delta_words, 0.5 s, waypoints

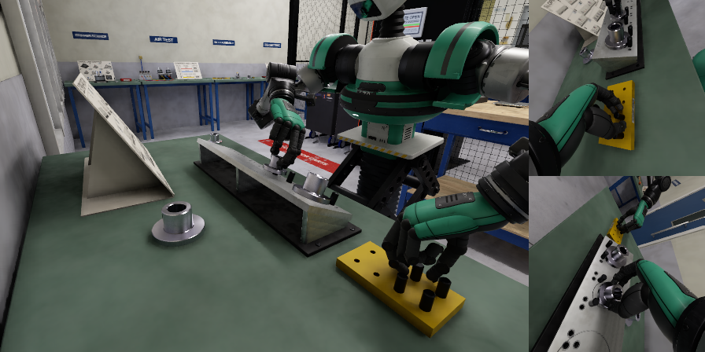R 37 210 603, -34 91 -23, 46 -5 -89, 27, tips 16 25 124, 24 65 125, 6 67 125, -10 43 56, -22 42 51. L 225 271 316, -1 100 -1, 87 0 -49, 21, tips 15 -29 125, 24 -64 125, 7 -65 125, -10 -40 66, -22 -39 59. Base. Camera 307, 1 38 92, 100 -1 0

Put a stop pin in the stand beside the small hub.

R down 15 tipaway 0 close 15t502516496i498490497m501495498r500500500l501499500 L up 1 open 1t500500500i500500500m500500500r500500500l500500500 B500500500
